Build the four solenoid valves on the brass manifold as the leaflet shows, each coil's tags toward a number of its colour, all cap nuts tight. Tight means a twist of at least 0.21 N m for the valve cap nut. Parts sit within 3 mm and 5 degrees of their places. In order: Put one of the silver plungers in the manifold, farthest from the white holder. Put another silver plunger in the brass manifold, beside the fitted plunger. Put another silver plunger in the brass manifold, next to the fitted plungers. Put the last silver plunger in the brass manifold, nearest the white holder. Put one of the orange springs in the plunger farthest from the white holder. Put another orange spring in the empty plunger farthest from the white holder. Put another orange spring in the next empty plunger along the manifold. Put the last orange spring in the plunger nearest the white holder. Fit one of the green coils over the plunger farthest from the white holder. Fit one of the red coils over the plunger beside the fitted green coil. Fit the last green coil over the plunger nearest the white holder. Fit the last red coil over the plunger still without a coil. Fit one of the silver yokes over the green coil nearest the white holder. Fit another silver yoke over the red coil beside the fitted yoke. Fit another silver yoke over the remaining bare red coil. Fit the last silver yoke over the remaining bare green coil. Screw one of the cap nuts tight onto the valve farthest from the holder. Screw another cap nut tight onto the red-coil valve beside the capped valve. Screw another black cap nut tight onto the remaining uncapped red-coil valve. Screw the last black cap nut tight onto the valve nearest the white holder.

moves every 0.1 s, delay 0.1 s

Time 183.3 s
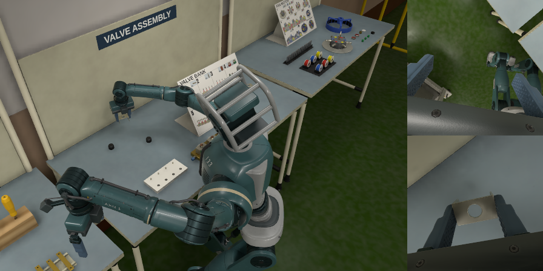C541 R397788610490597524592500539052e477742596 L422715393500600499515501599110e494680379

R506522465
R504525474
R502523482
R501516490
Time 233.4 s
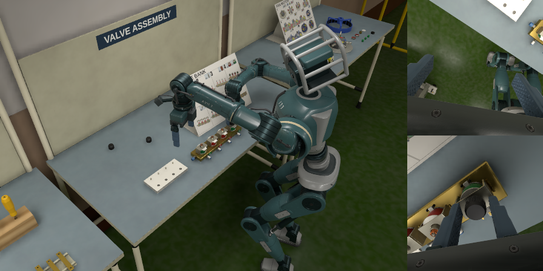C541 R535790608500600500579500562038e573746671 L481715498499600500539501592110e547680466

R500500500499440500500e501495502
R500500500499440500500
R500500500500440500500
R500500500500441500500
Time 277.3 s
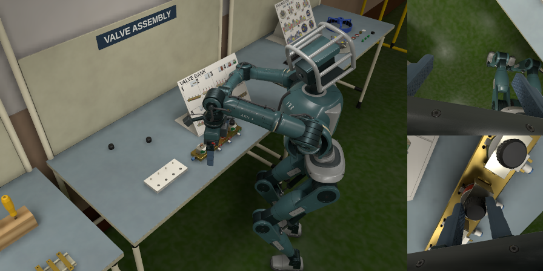C541 R522790594500600500600500504038e552748662 L507715476500600499516501599110e578681461

R500500500500444500500
R500500499500441500500
R500500500500440500500e499493500
R500500500500440500500
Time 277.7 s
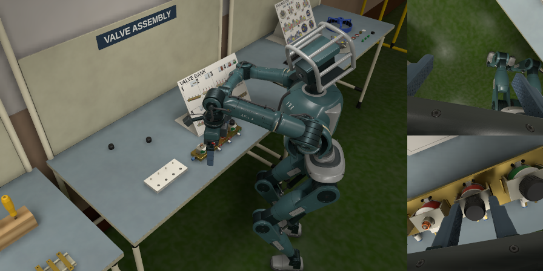C541 R522790594499600500562500579038e552745662 L507715476500600499516501599110e578681461

R500500500500440499500
R500500500500440499500
R500500500499440500500
R500500500499440500500e500494501
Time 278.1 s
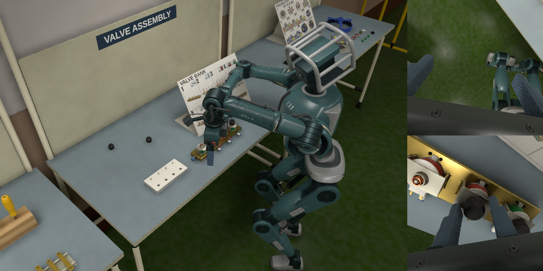C541 R522790594500600500477500597038e552744662 L507715476500600499516501599110e578681461

R500500500500440500500
R500500500500440500500
R500500500500440500500
R500500500500440500500
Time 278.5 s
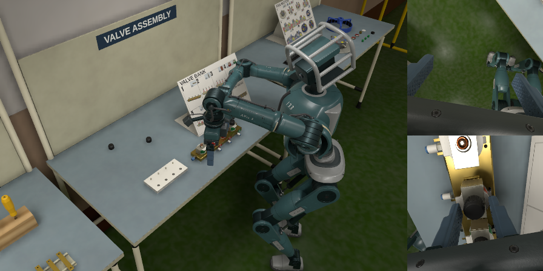C541 R522790594500600500409500542038e552743662 L507715476500600499516501599110e578681461

R500500500500441500500e500495501
R500500500499440500500
R500500500499440500500
R500500500500440500500
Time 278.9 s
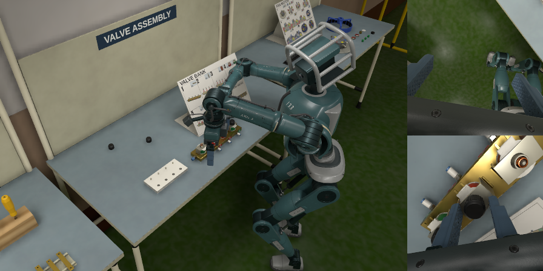C541 R522790594500600500410500456038e552742662 L507715476500600499516501599110e578681461

R500500500500440500500
R500500500500440500500e500495501
R500500500500440500500
R500500500499441500500
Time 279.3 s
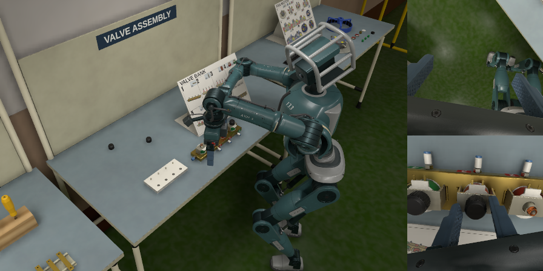C541 R522790594500600500479500402038e552741662 L507715476500600499516501599110e578681461

R500500500499440500500
R500500501500440500500
R500500500500440500500e500497500
R500500500500448500478
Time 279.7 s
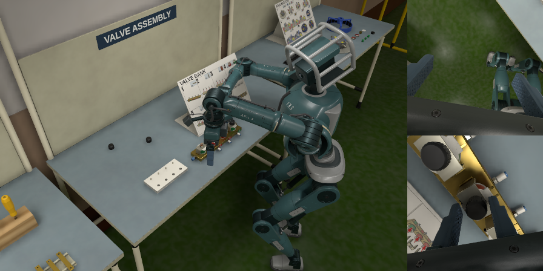C541 R522790594500600500564500423038e552741662 L507715476500600499516501599110e578680461

R500500500500490500500
R500501500500535500500
R499500500500556500500e500500500
R499500501500561500500
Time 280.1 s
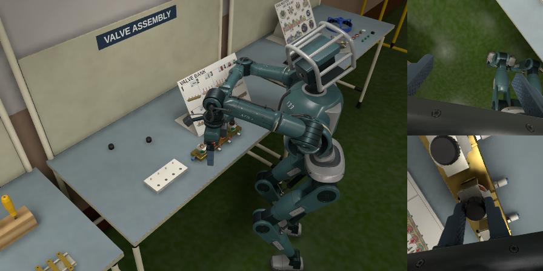C541 R522790594500600500541500409027e552741662 L507715476500600499516501599110e578680461

R499500501501561500500
R499500501501561500500
R498500501501561500500e500498501
R498500501501561500500
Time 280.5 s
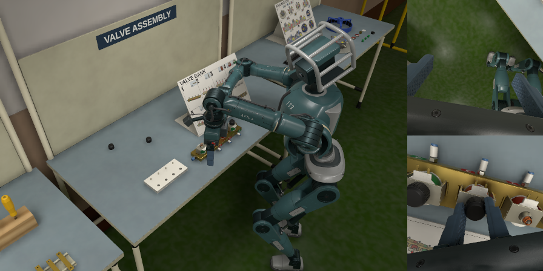C541 R522790593500600499454499411027e552741662 L507715476499600499516501599110e578681461

R499500502501561500500
R499500502502561500500
R499500502502561500500
R499500502501561500500
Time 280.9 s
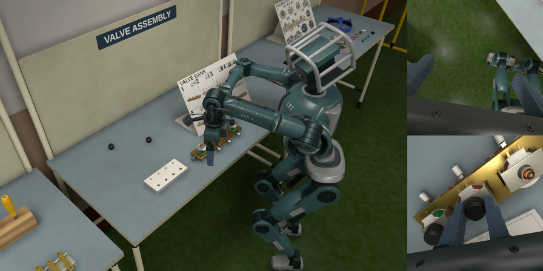C541 R522790593500600499402500480027e552742662 L507715476500600499516501599110e578681461

R499500502501561500500
R500499502501561499500
R500499502501561499500e500499500
R500499502501561499500
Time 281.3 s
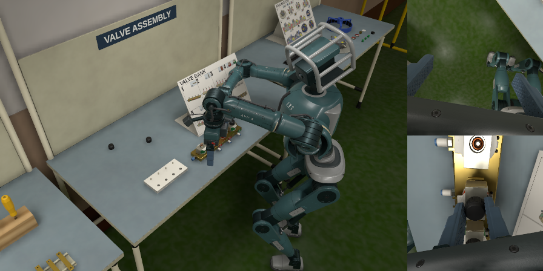C541 R522790593500600499417500556027e552744662 L507715476500600499516501599110e578681461

R500499502501561500500
R500499502501562500500
R500499501500562500500
R499500501500557500500
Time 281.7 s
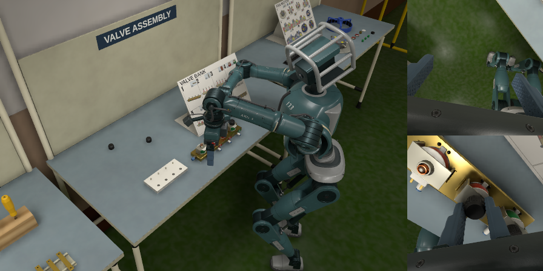C541 R522790594500600500502500600027e552745662 L507715476500600499516501599110e578681461

R499500501501537500500e500500500
hold
R500500501
R500500501500502500500
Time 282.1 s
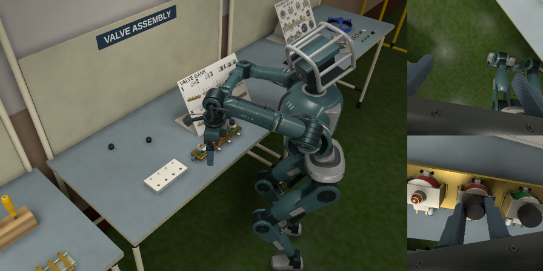C541 R522790594500600500533500594027e552745662 L507715476500600499516501599110e578681461

hold
hold
R500500501500507500500
R500500501500513500500
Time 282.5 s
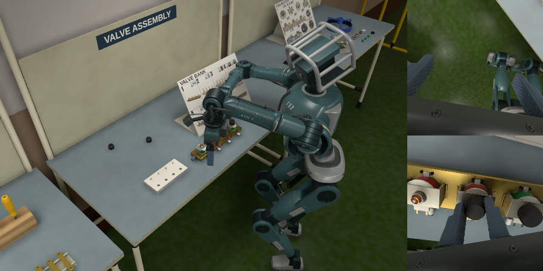C541 R522790594500600500537500593027e552745662 L507715476500600499516501599110e578681461

R500500501500511500500
hold
hold
R500500501501523500500
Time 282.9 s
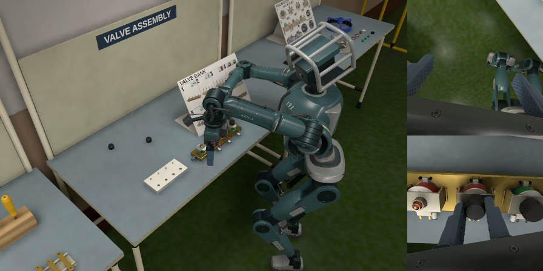C541 R522790594500600500545500589027e552745662 L507715476500600499516501599110e578681461

R500500501501546500500
R500500501501555500500e500501500
R500500500500555500500
R500500500500555500500
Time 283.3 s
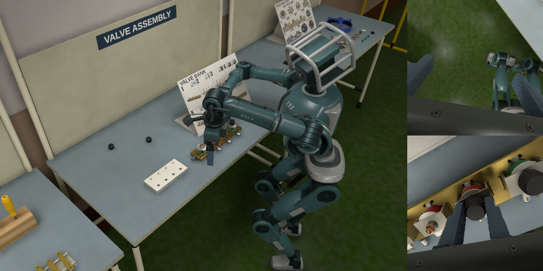C541 R522790594500600500589500545027e552746662 L507715476500600499516501599110e578681461

R500500500500552500500
R500500500500534500500
R499500500501513500511
hold
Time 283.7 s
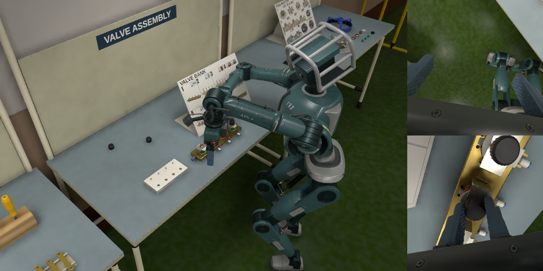C541 R522790594500600500599500487027e552748661 L507715476500600499516501599110e578681461

hold
hold
R501498500
R501487500
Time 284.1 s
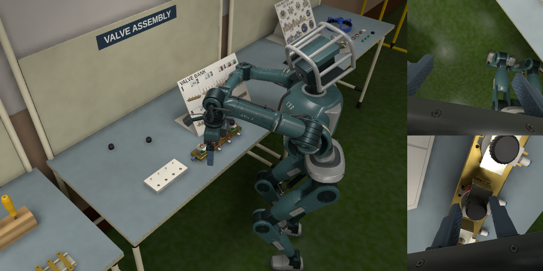C541 R522790594500600500599500487039e552748661 L507715476500600499516501599110e578681461

R500477500e498486500
R500477499e498479501
R500482500e499477502
R500490500e500486502
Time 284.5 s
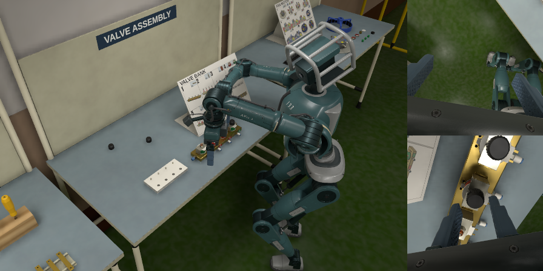C541 R522781594500600500599500487039e551740661 L507715476500600499516501599110e578681461

hold
R500500500
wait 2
B502502500
B504505501
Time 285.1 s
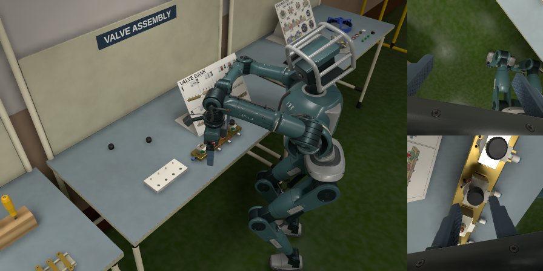C541 R522780594500600500599500487039e551738661 L507715476499600499516501599110e578681461

B507508502
B510511502
B513515502
B515518503
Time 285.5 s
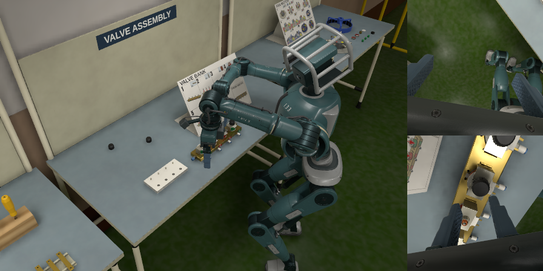C541 R517780589500600500599500487039e546738657 L503715471499600499515501599110e574681457

B518521504
B520524505
B522526506
B525529506
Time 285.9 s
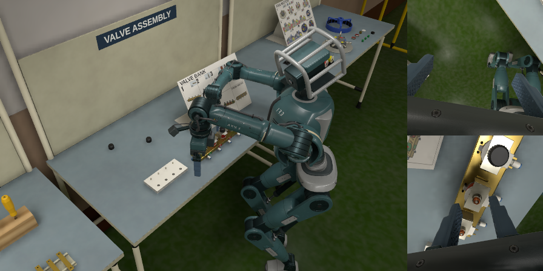C541 R506780579500600500599500489039e534738647 L494715461499600499514501599110e565681447

B527531506
B528533506
B529535507
B531536507
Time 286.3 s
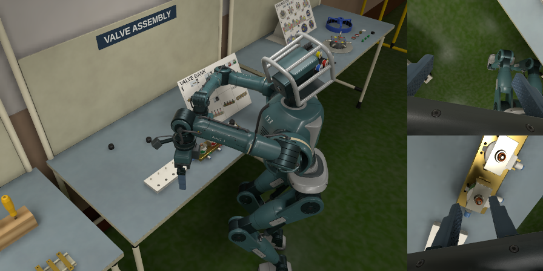C541 R494780567500600500600500491039e523738637 L483715448500600499512501599110e556681438

B532537507
B533538507
B533539508
B533539508
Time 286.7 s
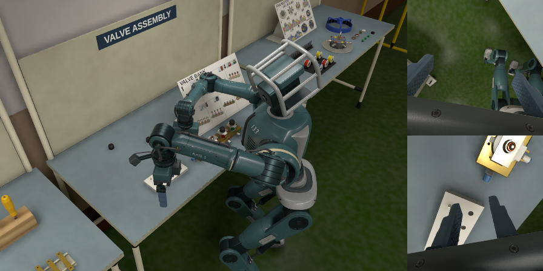C541 R477780550500600500600500493039e505738621 L469715431500600499510501600110e543681423

B533539508
B533539507
B533539507
B532538507
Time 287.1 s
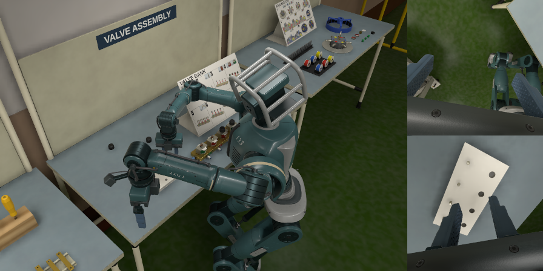C541 R458780530500600500600500495039e482738599 L454715411500600499507501600110e526681402

B531536508
B530535507
B528533506
B526531506
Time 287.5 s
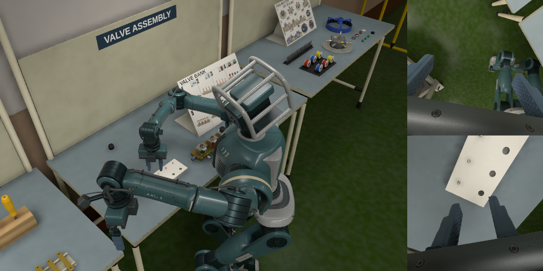C541 R444780513500600500600500497039e466738583 L441715394500600499505501600110e514681387

B525529506
B523527506
B521524505
B518521504
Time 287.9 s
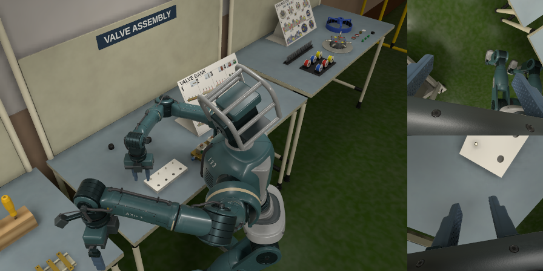C541 R433780500500600500600500499039e454738571 L432715381500600499503501600110e505681375

B516519503
B513516503
B510512502
B507508502
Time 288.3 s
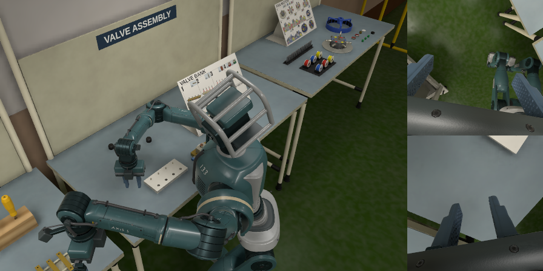C541 R426780492500600500600500500039e447738563 L427715373500600500502500600110e500681368

B505505501
hold
hold
hold
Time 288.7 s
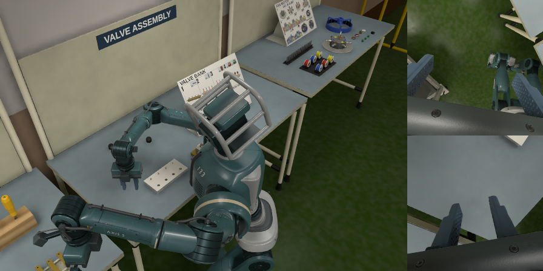C541 R425780491500600500600500500039e445738562 L426715372500600499502501600110e499681367

hold
hold
R496501509500489500506
R491502520500477500500
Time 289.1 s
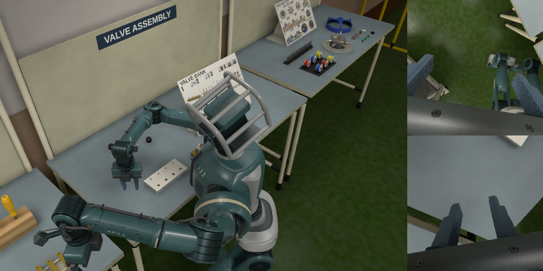C541 R424780492500600500600500507039e446739563 L426715372500600499502501600110e499681367

R484504534499466499500
R478506545499457499500
R474507551500453500500
R474507553500452500500e519499530
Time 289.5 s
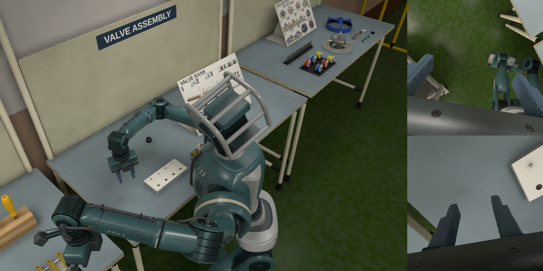C541 R417782508500600500584500554045e450740572 L426715372500600499502501600110e499681367

R474507553500452500500
R474506553499452500500
R474506552500453500500
R474507552500453501500
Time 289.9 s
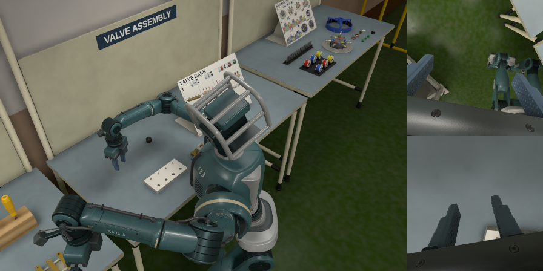C541 R405786534501600500520500598045e459740584 L426715372500600499502501600110e499681367

R475507551500453501500e509499510
R475507551500454500500e507497507
R474507552500454500500e502498502
R473507554500461501500e498498499
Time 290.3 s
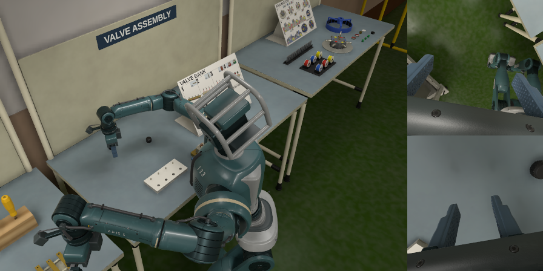C541 R394789557501600500453501588045e462740587 L426715372500600499502501600110e499681367

R472507556500470501500
R476509548500482501500
R482511533
R490510518
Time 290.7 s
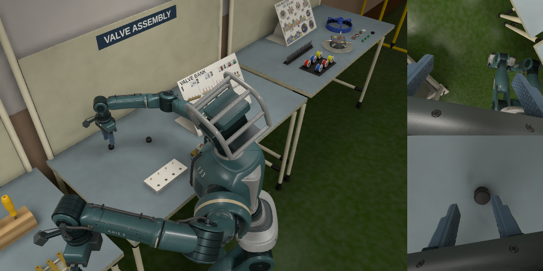C541 R384793577501600499429501571045e459740584 L426715372500600499502501600110e499681367

R496506506
hold
R499501499
hold
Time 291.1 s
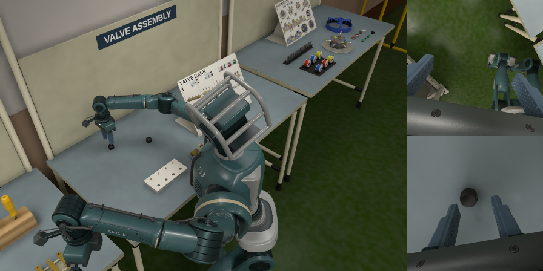C541 R383794579500600500429500571045e458741583 L426715372500600499502501600110e499681367

hold
R504504496500489500500
R507509493500479500500
R506512495500485500500
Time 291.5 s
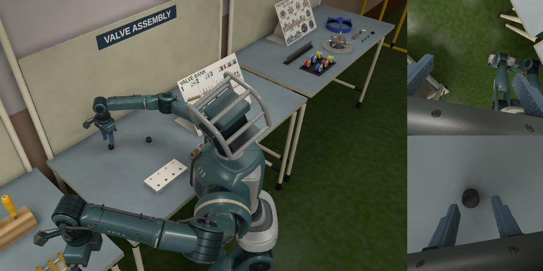C541 R384796578500600500422500563045e458741584 L426715372500600499502501600110e499681367

R502513498500495500500
R500513500
R500512500500500500491
R500508500
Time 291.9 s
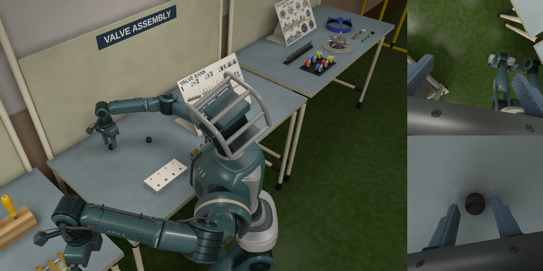C541 R385802577500600500417500555044e460745585 L426715372500600499502501600110e499681367

R500504500500500500476
hold
hold
hold
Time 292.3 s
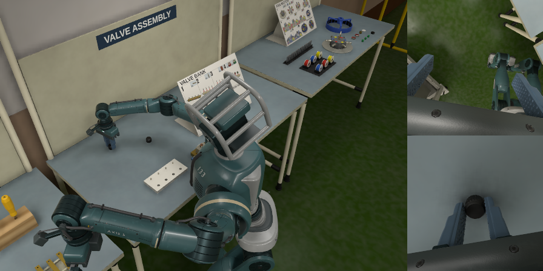C541 R385803577500600500417500555027e460745585 L426715372500600499502501600110e499681367

R500499500
R500493500500500500504
R502484499
R511474495e509487511
R522468490e518486519
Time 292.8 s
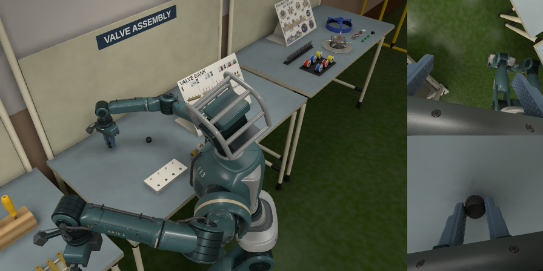C541 R387796576500600500417500555027e461742587 L426715372500600499502501600110e499681367

R537472484e525488525
R547479479e531493527
R552485477
R553487476
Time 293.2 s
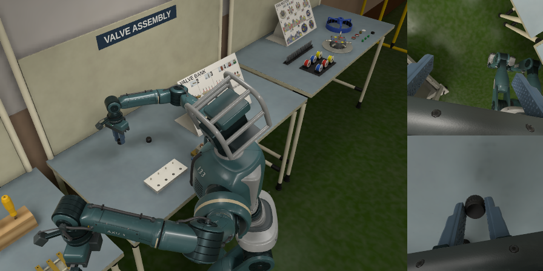C541 R405786568499600500417499555027e474739598 L426715372500600499502501600110e498681367

R553487476
R552488477
R551488477500500499500
R548488478
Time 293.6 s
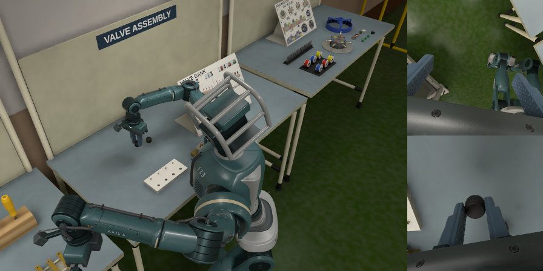C541 R427781557499600500417499555027e485738604 L426715372500600499502501600110e498681367

R539490483
R527492488
R513497494
R504501497
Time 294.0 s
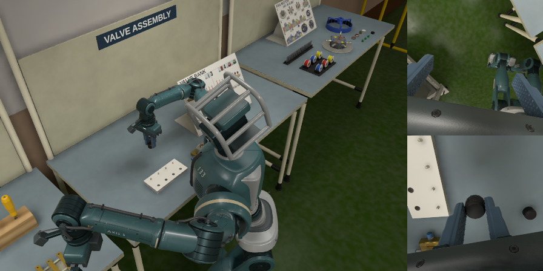C541 R440777552499600500417499555027e490737606 L426715372500600499502501600110e498681367

hold
hold
hold
B498498496
B492494484
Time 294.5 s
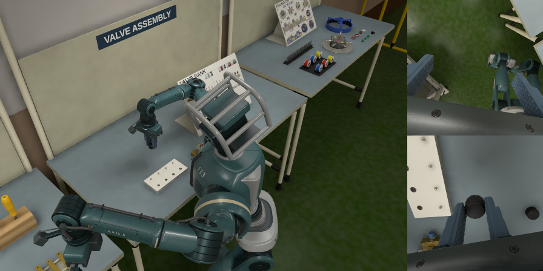C541 R440778551500600500417500555027e490737606 L426715372500600499502501600110e499681367

B483489467
B474484452
B468481441
B465479435
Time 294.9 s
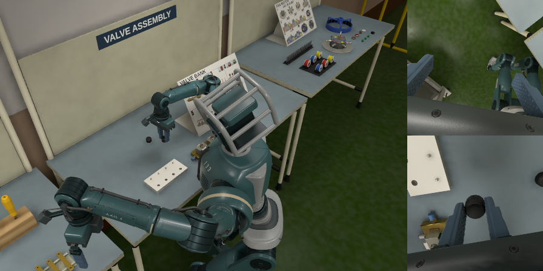C541 R461778569500600500425500566027e518737616 L424715393500600499516501599110e495681378

B465479434
B467480438
R500500500 B472483447
B480487460
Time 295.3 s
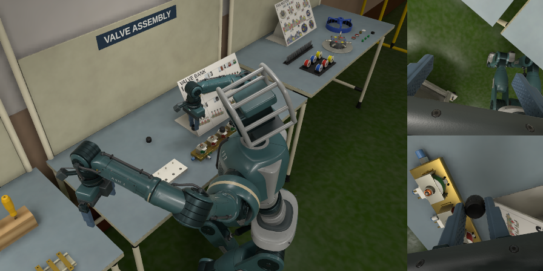C541 R495778587499600500439500579027e559737623 L425715421499600499534501594110e492681394

B489493477
hold
hold
hold
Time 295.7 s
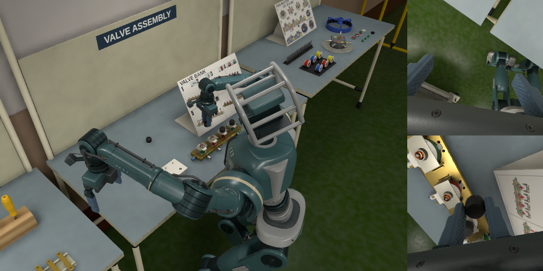C541 R502778590500600500442500581027e568737623 L426715427499600499538501593110e491681397

hold
hold
hold
hold
R501500499500487500500
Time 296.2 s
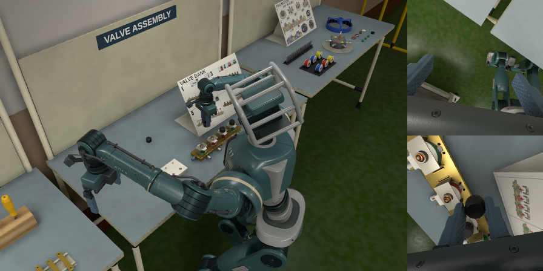C541 R502778590500600500442500581027e568737623 L425715427499600500538501593110e491681397

R502500498500472500500
R503501496500459500500
R504501494500450500500
R506501491500446500500
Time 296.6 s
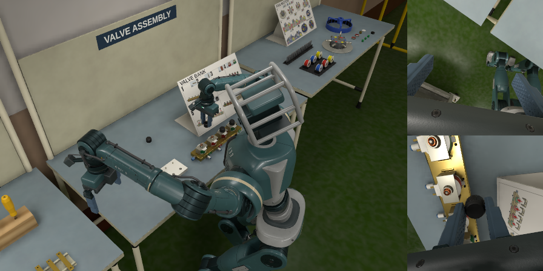C541 R503778589500600500411500546027e568738623 L426715427499600500538501593110e491681397

R508501489499445500500
R510502487499444500500e502497500
R511503486500444500500
R511503486500444500500
